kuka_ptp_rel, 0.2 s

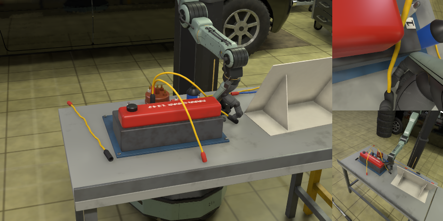R joints -74 33 52 1 -98 147, 234 559 20, -24 40 -88, 19 -87 -45, 18, tips 22 30 129, 23 82 131, 8 52 90, -13 48 79. Torso joints 730. Base. Camera 1418 1545 843, -58 -67 -46, -76 65 2

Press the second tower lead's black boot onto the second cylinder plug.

PTP_REL {A1 0.00, A2 0.07, A3 -0.24, A4 0.02, A5 0.16, A6 -0.01}
GRIP(18.2)
